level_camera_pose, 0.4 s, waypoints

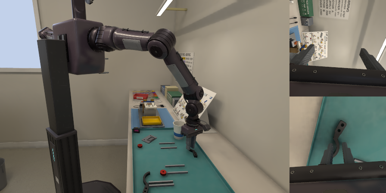R 244 459 731, 0 100 0, -85 0 -52, 21. L -334 108 1446, 100 0 4, 0 -100 0, 110. Base. Camera 1349, 0 26 97, 100 -2 0
R561615433500600500415500448021 L417527611600500504500400500110 B500500500

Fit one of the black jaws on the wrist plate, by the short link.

R561618433500600500415500448021
